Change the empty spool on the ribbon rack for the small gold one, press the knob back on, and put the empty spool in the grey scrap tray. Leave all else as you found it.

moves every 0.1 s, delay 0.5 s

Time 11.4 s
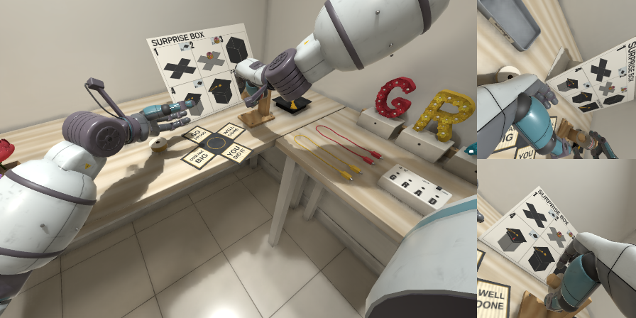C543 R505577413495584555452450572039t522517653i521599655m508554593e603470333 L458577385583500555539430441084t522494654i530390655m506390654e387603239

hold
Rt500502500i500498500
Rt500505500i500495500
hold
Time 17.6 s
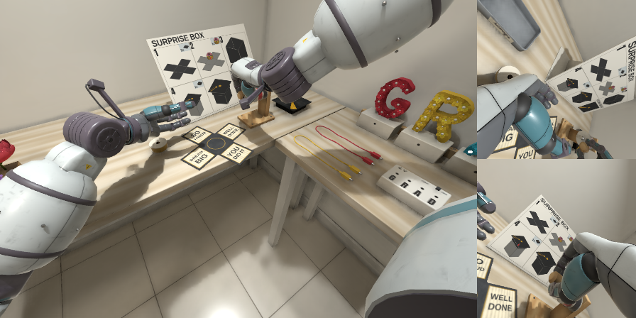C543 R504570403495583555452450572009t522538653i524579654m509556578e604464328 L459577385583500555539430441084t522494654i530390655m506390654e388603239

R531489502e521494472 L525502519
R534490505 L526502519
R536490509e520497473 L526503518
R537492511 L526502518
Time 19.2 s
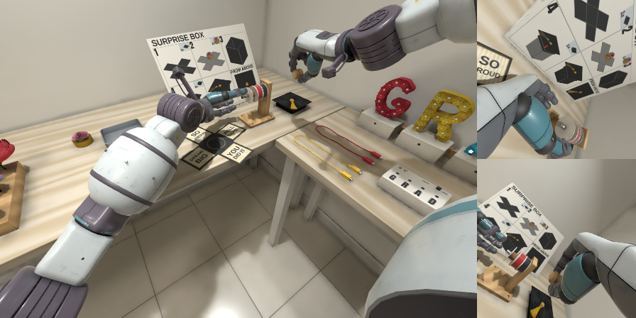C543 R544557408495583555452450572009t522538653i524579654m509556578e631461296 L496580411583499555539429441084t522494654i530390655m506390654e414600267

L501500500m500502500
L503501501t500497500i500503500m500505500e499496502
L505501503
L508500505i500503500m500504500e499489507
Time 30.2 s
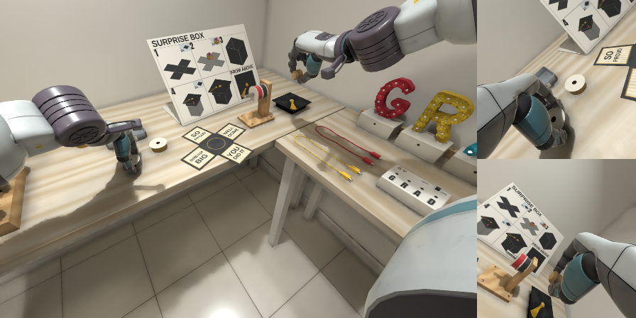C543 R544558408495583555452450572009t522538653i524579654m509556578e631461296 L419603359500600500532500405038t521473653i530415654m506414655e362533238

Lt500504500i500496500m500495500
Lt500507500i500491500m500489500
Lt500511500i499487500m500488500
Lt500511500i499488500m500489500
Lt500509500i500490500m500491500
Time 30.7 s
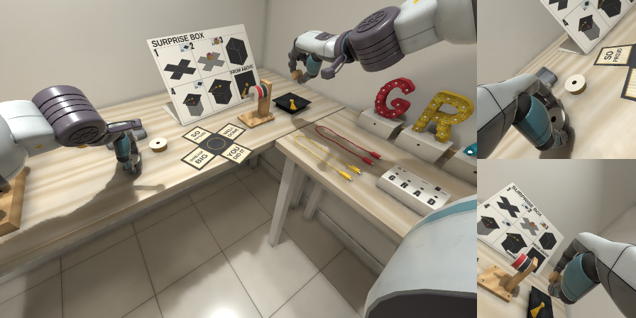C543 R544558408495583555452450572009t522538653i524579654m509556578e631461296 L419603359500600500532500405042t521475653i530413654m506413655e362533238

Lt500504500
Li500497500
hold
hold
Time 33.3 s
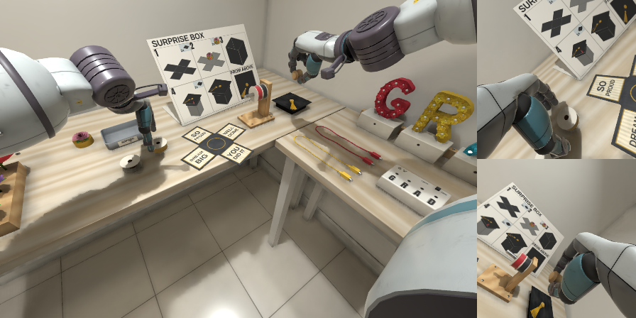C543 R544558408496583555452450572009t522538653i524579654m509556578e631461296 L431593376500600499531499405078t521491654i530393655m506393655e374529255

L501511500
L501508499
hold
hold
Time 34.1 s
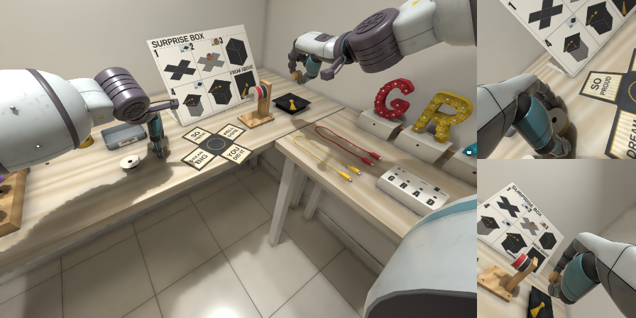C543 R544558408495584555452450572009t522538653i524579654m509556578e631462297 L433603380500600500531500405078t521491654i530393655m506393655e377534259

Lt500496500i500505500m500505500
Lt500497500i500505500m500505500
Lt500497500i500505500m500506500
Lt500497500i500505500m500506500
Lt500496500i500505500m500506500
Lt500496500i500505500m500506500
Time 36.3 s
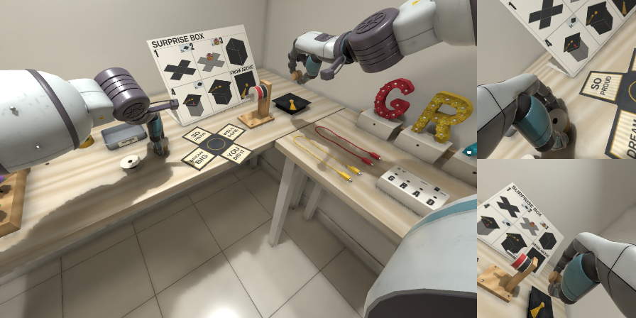C543 R544558408495583555452450572009t522538653i524579654m509556578e631462297 L433603380500600500531500405047t521479653i530412655m506412655e377534259

L504482501500498495500
L507485503500496492500
L509487504501494489500
L511488505501493487500
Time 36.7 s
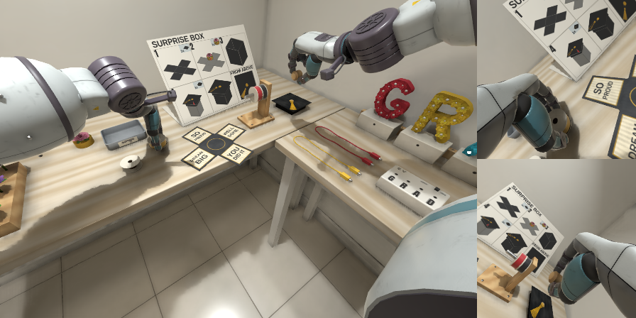C543 R544558408495583555452450572009t522538653i524579654m509556578e631462297 L433595380500600500532500405047t521479654i530412655m506412655e376530258

L511489506501493485500
L512491506501492484500
L513494505501492483500
L514495506501492483500
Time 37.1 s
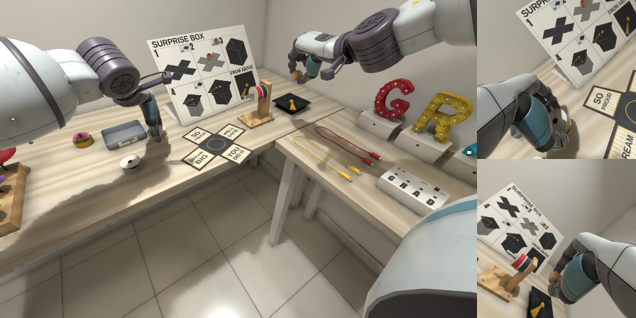C543 R544558408495583555452450572009t522538653i524579654m509556578e631462297 L436588381511599501537497407047t521479654i530412655m506412655e376530258

L514496506501492483500
L514497506502492484500
L513498506501492485500
L512499505501493486500
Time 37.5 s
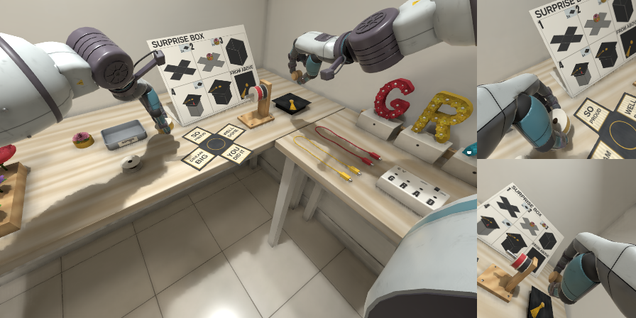C543 R544558408495583555452450572009t522538653i524579654m509556578e631461297 L442584383533594505546488412047t521479654i530412655m506412655e376535258

L512500505501493486500
L512501505501493486500
L512500505501493485500
L512500505502492485500
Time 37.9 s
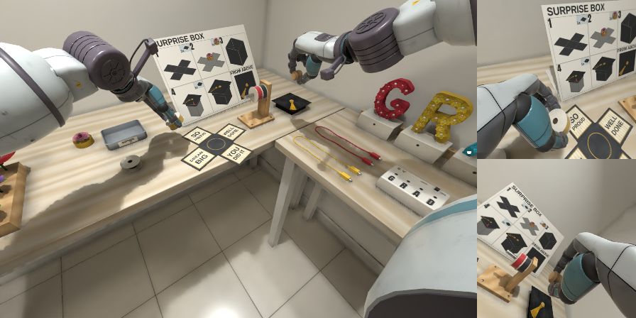C543 R544558408495584555452450572009t522538653i524579654m509556578e631461297 L449582386553584511552478417047t521479654i530412655m506412655e376541257

L511501505502492485500e499517497
L512501504501492485500
L512501504501492484500
L512500504501492484500
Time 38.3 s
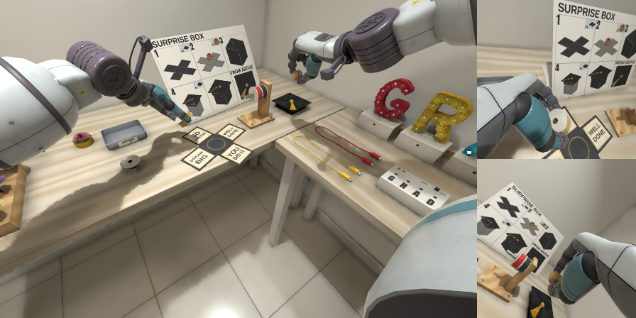C543 R544558408495584555452450572009t522538653i524579654m509556578e631461297 L455582389568571518554468423047t521479654i530412655m506412655e376549257

L512501505501493485500
L513501506502493485500
L514503506501493485500
L515502507501492486500
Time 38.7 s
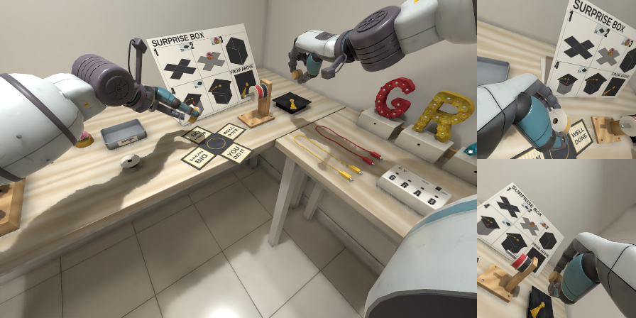C543 R544557408495583555452450572009t522538653i524579654m509556578e631461296 L460580391579554528555457428047t521479654i530412655m506412655e376556256

L515501507501493486500
L516502507501493487500
L517501508501494488500
L519501509501494489500
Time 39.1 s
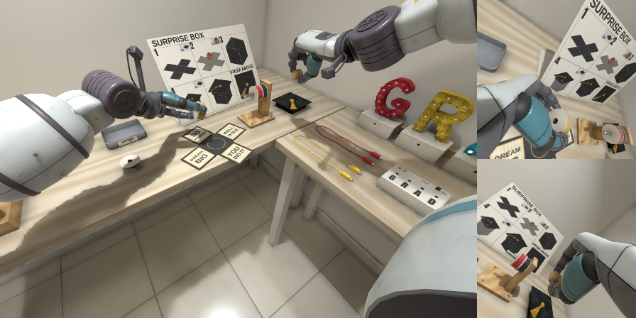C543 R544557408495583555452450572009t522538653i524579654m509556578e631461296 L465580393585538536552447433047t521479654i530412655m506412655e378563255

L519502509501495490500
L520501510501495491500
L521500511501496492500
L523502514501496494500
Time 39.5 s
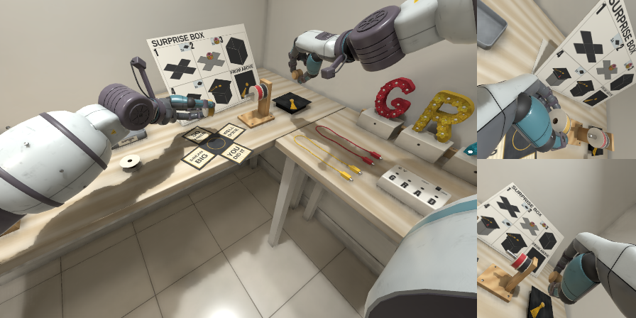C543 R544557408495583555452450572009t522538653i524579654m509556578e631461296 L473580397587519546546437438047t521479654i530412655m506412655e383574257

L524502517501497495500
L527501518500498496500
L527500519500498497500
L523500515500498498500e521501515
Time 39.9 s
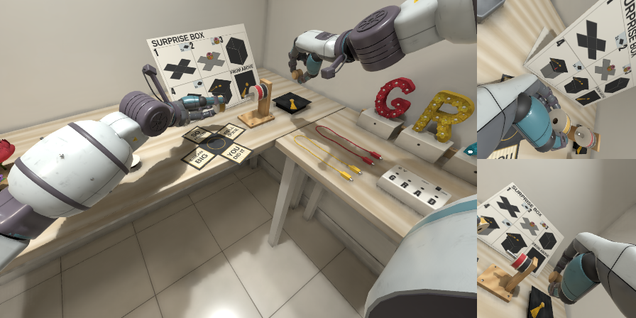C543 R544557408496583555452450572009t522538653i524579654m509556578e631461296 L480580401585508551542432440047t521479654i530412655m506412655e388580259

L516501510t502480496i499512497
L507500505500499499500
hold
hold
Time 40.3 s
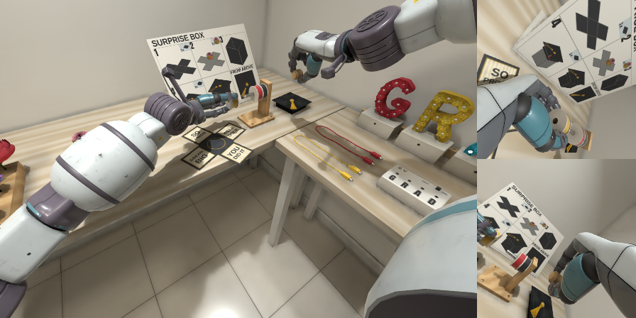C543 R544557408496583555452450572009t522538653i524579654m509556578e631461296 L492580409584501554539430441047t521479654i530412655m506412655e401585267

hold
L502500500
L504500501500499500500
L504500501
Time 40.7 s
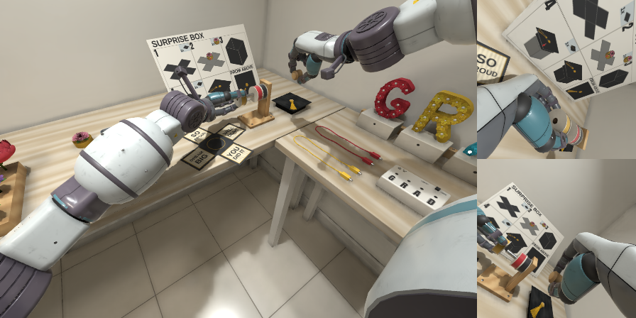C543 R544558408496583555452450572009t522538653i524579654m509556578e631461296 L496581412583500555539429441047t522479653i530412655m506412655e405586270

L504501500500499500500
Rt505527491i504474491
L501500500
hold
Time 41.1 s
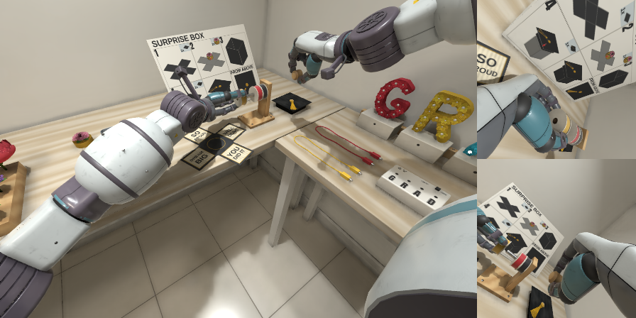C543 R544558408495583555452450572009t522538653i524579654m509556578e631461296 L497581412583500556539429442047t522479653i530412655m506412655e405586270

hold
hold
L501501500
L502501501
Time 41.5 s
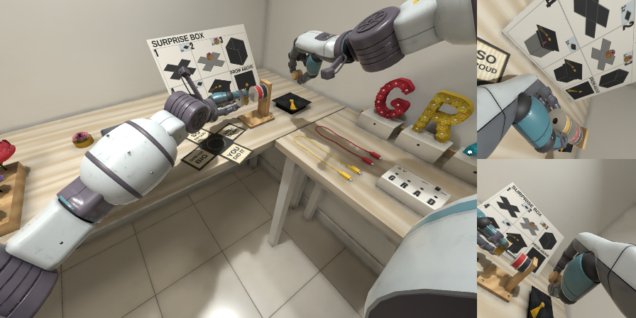C543 R544558408495583555452450572009t523538653i525579654m509556578e631461296 L498581412582500557540429442047t522479653i530412655m506412655e406587271

L502501501
L502500501
L503500501
L503500501
L503500501
L504500502
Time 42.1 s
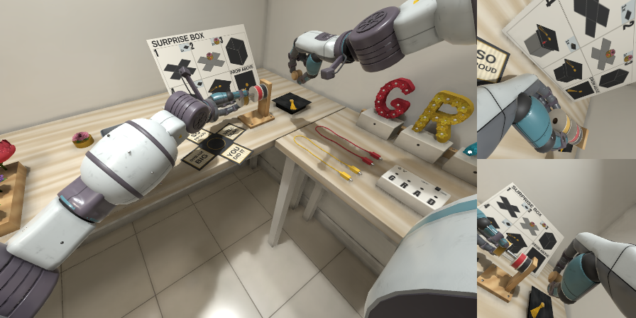C543 R544558408495583555452450572009t524538653i525579655m509556578e631461296 L498581413582500557540429442047t522479653i530412655m506412655e407587271

L505499502
L504499502
L504499502
L505499502
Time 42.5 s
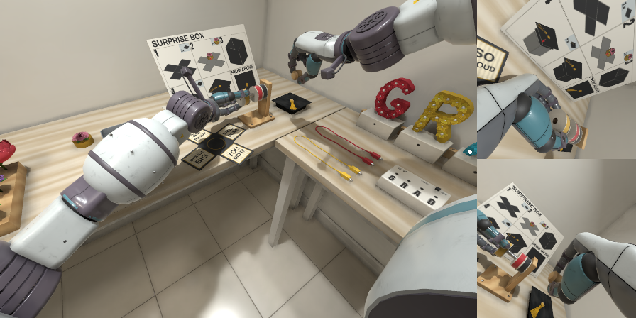C543 R544558408495583555452450572009t524538653i525579655m509556578e631461296 L499581413582500557540429442047t522479653i530412655m506412655e407587271

L506499503e502495504
L506499503e500491505
L506499503t500481497i499513497e499489505
L505499503e499488505
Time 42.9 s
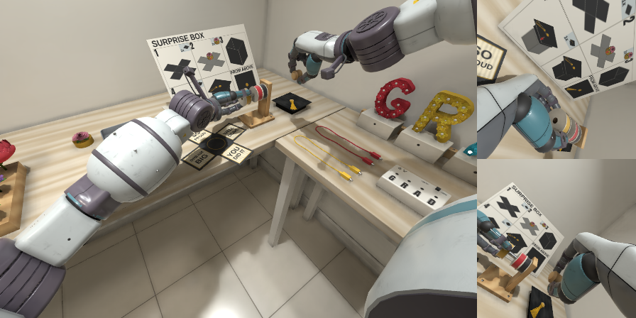C543 R544558408496584555452450572009t524538653i525579655m509556578e631461296 L501581414582500557540429442047t522479653i530411655m506412655e409587273

L505499503e499488505
L506500503e499488505
L505500502e499489505
L505500502e498489504
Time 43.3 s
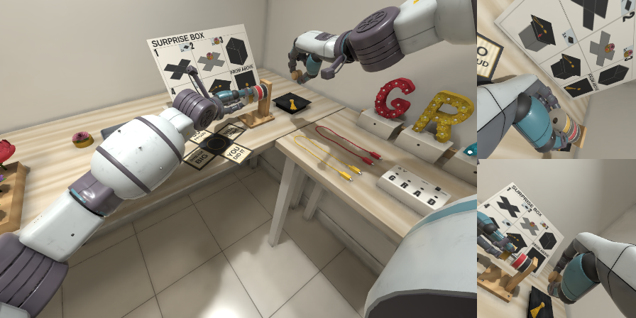C543 R544558408496584555452450572009t524538653i525579655m509556578e631461296 L503581415582500557540429442047t522479653i530411655m506412655e410584274

L504499502e498489504
L503500502e499489504
L502500501
Rt503527491
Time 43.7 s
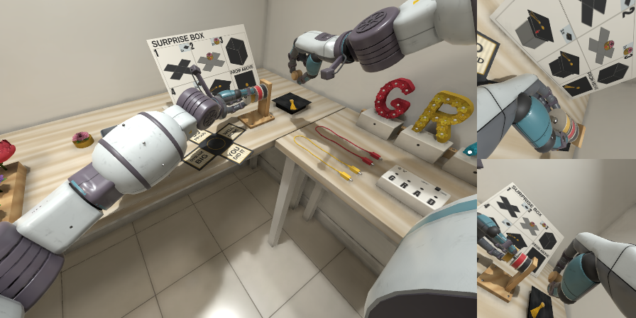C543 R544558408496583555452450572009t524538653i525579655m509556578e631461296 L505581417582500557540429442047t522479653i530411655m506412655e409579276

hold
hold
Lt500486498i500510498m500506499
Lt500495500i500503500m500502500
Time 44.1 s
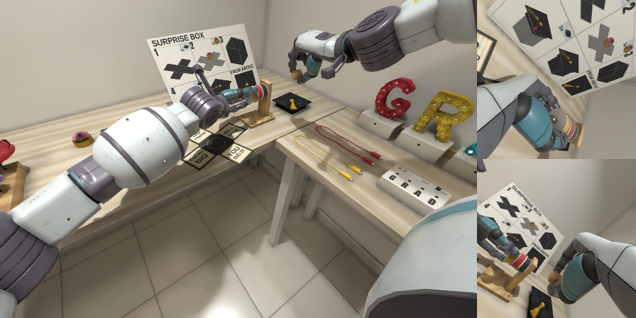C543 R544557408495583555452450572009t524538653i525579655m509556578e631461296 L506581418582500557540429442047t522479653i530411655m506412655e409575278

Lt500501500i500499500m500499500
hold
Lt500501500i500499500
Lm500499500
Lt500503500i500497500m500497500
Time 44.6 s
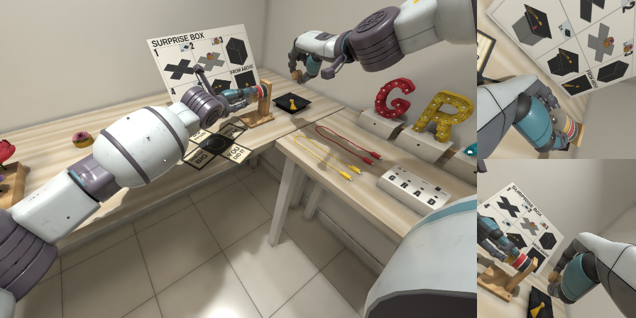C543 R544558408495584555452450572009t523538653i525579655m509556578e631461296 L506581418582500557540429442047t522479653i530411655m506412655e409575278

Lt500506499i499492499m500491499
Lt500508500i499487499m500487499
Lt500509500i500488500m500487500
Lt500507500i500491500m500490500
hold
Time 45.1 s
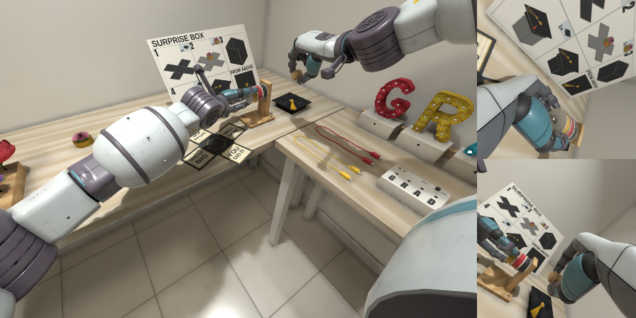C543 R544558408495583555452450572009t523538653i525579655m509556578e631461296 L506581418582500557540429442052t522481653i530408655m505409655e409575278

Lt500501500
Lt500499500
hold
hold
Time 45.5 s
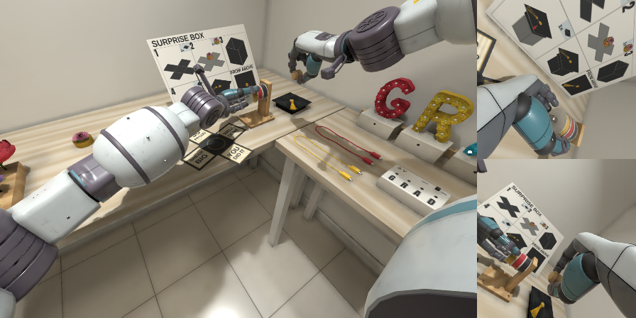C543 R544558408495583555452450572009t523538653i525579655m509556578e631461296 L506581418582500557540429442074t522490653i530396654m505396655e409575278

L495500496
L489500492501500500500
L481500488
L476500485501501501500e476496485
L472500483
R499500499 L471500481
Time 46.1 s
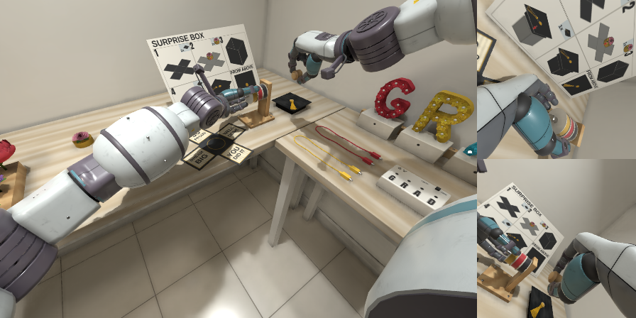C543 R544558408495583555452450572009t523538653i525579655m509556578e631461296 L506581418582500557540429442079t522491653i530393654m505392655e409575278

R495500497 L471500479
R489500494 L470498478
R482500491 L470498478e472494476
R477500489 L469498480
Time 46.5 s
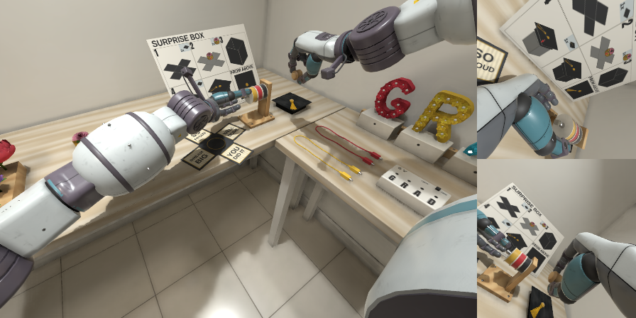C543 R544557408495583555452450572009t523538653i525579655m509556578e631461296 L496581411582500557540430441079t522491653i530393654m505392654e399575271

R473502488e485493512 L469498481
R472503488 L469498480
R471505488 L470497480
R471506490e484499520 L470496481
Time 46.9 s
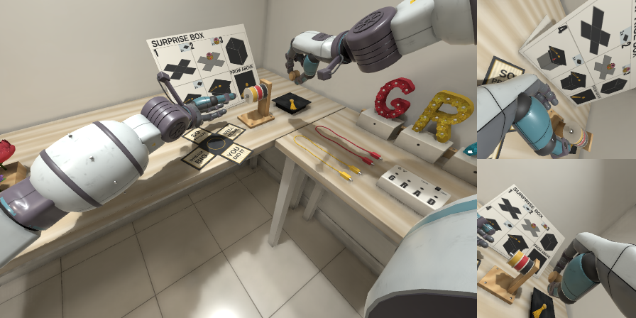C543 R540557405495583555452450572009t523538653i525579655m509556578e629460298 L483580402582500557540430441078t522491653i530393654m505392654e387575261

R473507492 L472497482
R474507495e484501520 L475498483
R477507498 L481499486
R479508500 L488498491
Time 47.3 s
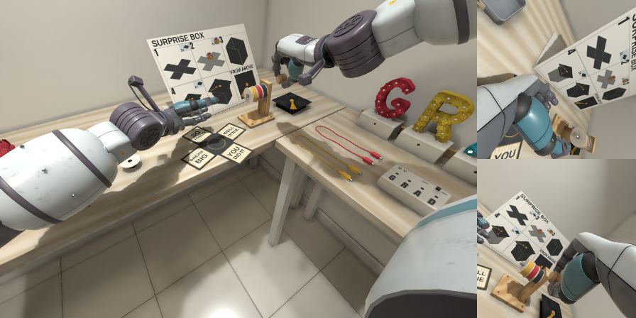C543 R528558400496583555452450572009t523538653i525579655m509556578e623458304 L470579394582500557540430441079t522491653i530393654m505392654e378573251

R481508502500499501500e486505518 L494498496
R483508504
R484509507
R484511509500500500500
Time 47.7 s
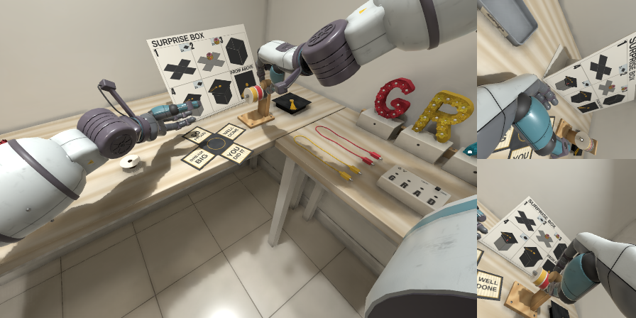C543 R517562398496584555452450572009t523538653i525579655m509556578e616459312 L460578387583500556540430441079t522491653i530393654m505392654e370570241

R483514512
R482516514e482512524
R483518514
R485518513
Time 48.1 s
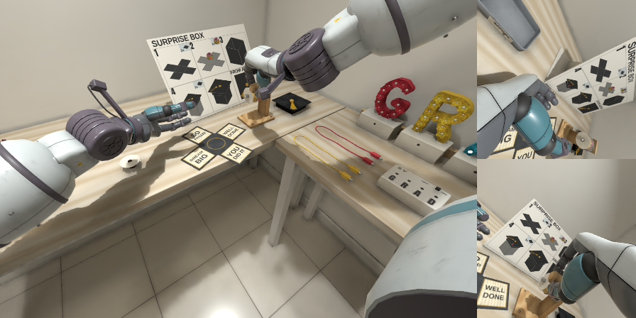C543 R510564399495584555452450572009t523538653i525579655m509556578e611460318 L458578386583500556540430441079t522491653i530393654m505392654e369570240

R490517512
R495513511e493511512
R501509510 Le499496500
R504506507
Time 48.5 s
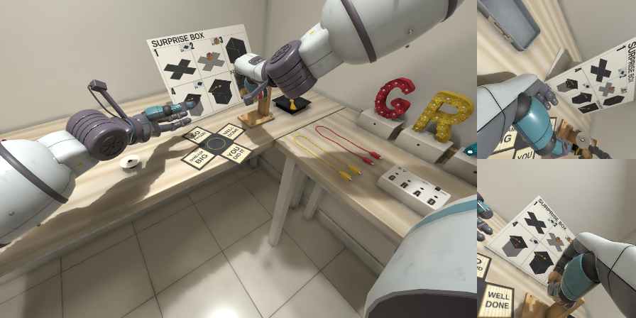C543 R503571404495584555452450572009t523538653i525579655m509556578e604464327 L458578386583500556540430441079t522491653i530393654m505392654e369570240

R504503504
hold
hold
hold
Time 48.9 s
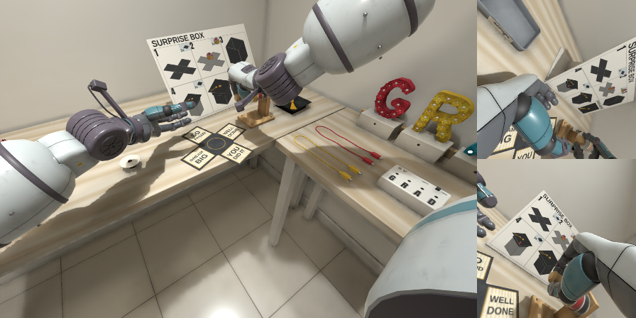C543 R500578410495584555452450572009t523538653i525579655m509556578e599470336 L458578386583500556540430441079t522491653i530393654m505392654e369569240

hold
R501500501
R502501503t502527490
R502501503
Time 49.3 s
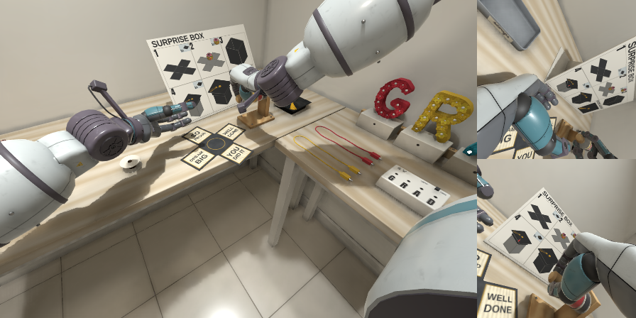C543 R500579411495584555452450572009t523538653i525579655m509556578e600472336 L458578386583500556540430441079t522491653i530393654m505392654e369569240

R501501503
hold
hold
hold
R501501500
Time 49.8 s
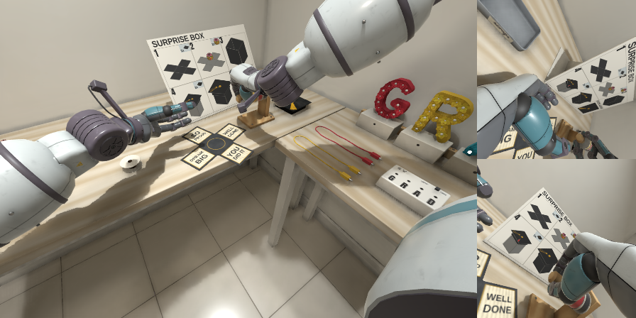C543 R501579412495584555452450572009t523538653i525579655m509556578e600472336 L458578386583500556540430441079t522491653i530393654m505392654e369569240

hold
R502501500
R502500500
R502500500
R502500501
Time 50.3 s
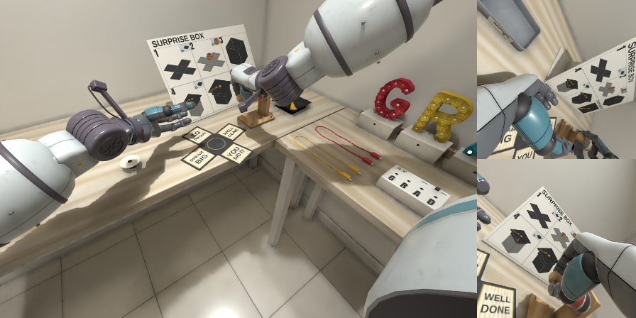C543 R501579412495584555452450572009t522539653i525579655m509556578e601473336 L458578386583500556540430441079t522491653i530393654m505392654e369569240

hold
R501501501
R501501501
R502500501
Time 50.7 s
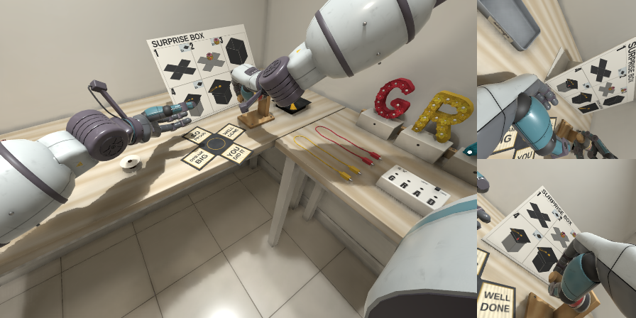C543 R502579412495584555452450572009t522539653i525579655m509556578e602473336 L458578386583500556540430441079t522491653i530393654m505392654e369569240

R502500501
R502500502t504526491
R502500502
R502500502
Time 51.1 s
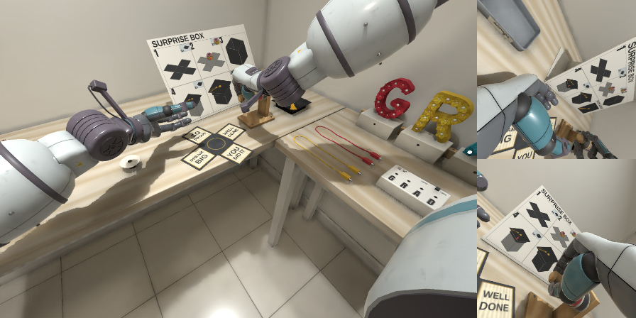C543 R502580413495584555452450572008t522539653i525579655m509556578e602473336 L458578386583500556540430441079t522491653i530393654m505392654e369569240

R502500501
R502500501
R502500501e501499498
R502500502
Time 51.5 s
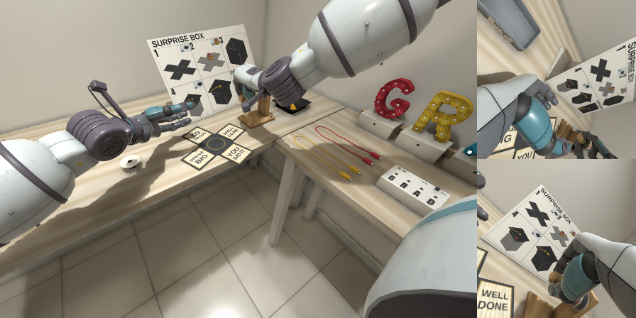C543 R503579413495584555452450572008t522539653i525579655m509556578e603474336 L458578386583500556540430441079t522491653i530393654m505392654e369569240

R502500502
R503500502
hold
R502500502
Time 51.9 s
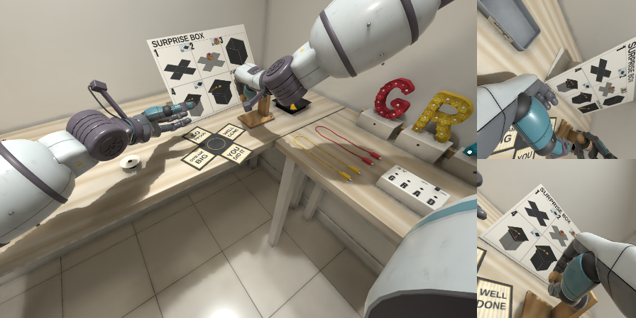C543 R504579414495584555452450572008t522539653i525579655m509556578e604473335 L458578386583500556540430441079t522491653i530393654m505392654e369569240

R503501502
hold
R503501502
hold
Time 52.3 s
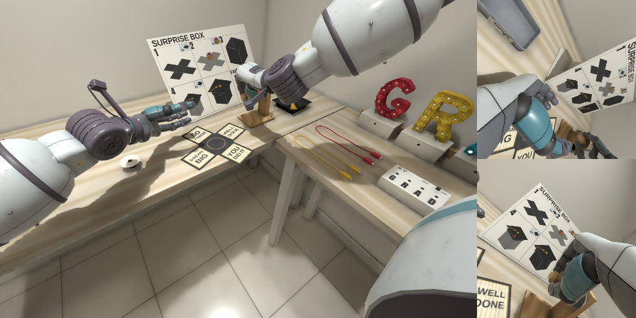C543 R505579414495584555452450572008t523539653i525579655m509556578e604473335 L458578386583500556540430441079t522491653i530393654m505392654e369569240

R503501502
hold
hold
R502501501
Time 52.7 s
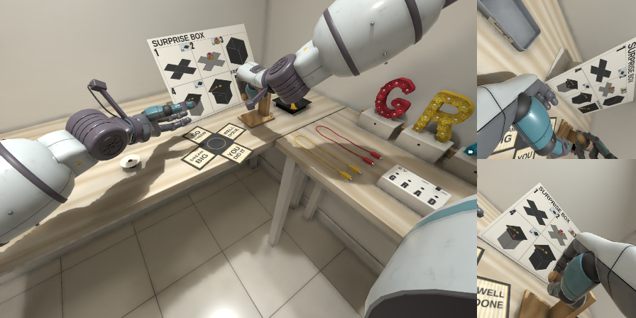C543 R506579415495584555452450572009t524539653i525579655m509556578e605474335 L458578386583500556540430441079t522491653i530393654m505392654e369569240

R501501500
R500501500e498499501
L500500500
R501501500
hold
R501501500
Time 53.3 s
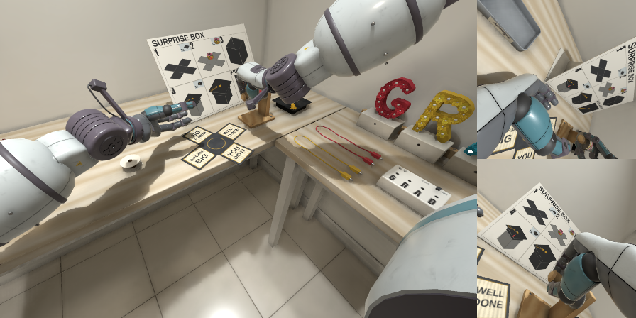C543 R506579415495584555452450572008t525539653i525579655m509556578e605474335 L458578386583500556540430441079t522491653i530393654m505392654e369569240

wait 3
R500501500
hold
R499501499
hold
R500500500
hold
R500501500
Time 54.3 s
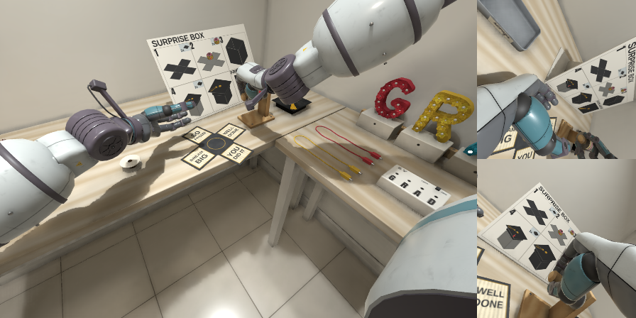C543 R505579415495584555452450572008t524539653i525580655m509556578e605474335 L458578386583500556540430441079t522491653i530393654m505392654e369569240

hold
hold
hold
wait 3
R499501500
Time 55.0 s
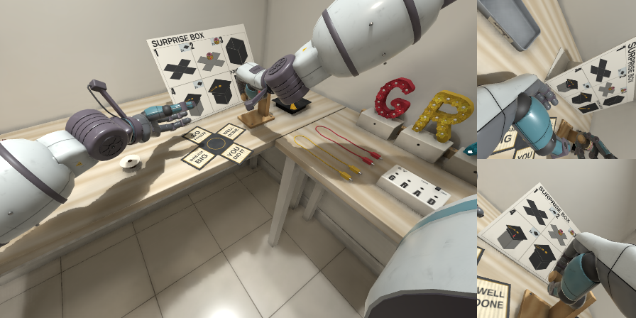C543 R505579414495583555452450572008t523539653i524580655m509556578e604474335 L458578386583500556540430441079t522491653i530393654m505392654e369569240

R499501499
R499501499
hold
R500500500t501525491
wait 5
Rt500513496i501486496
Rt500501500i500499500
Rt500499500i500501500
hold
Rt500499500i501500500
Ri500500499
Rt500495500i500504500m500500501
Rt499489500i498509500m500499506
Rt499487500i498513500m500499507
Rt499487500i498512500m500500507
Rt499489500i498510500m500500507
Ri499505500m500500507
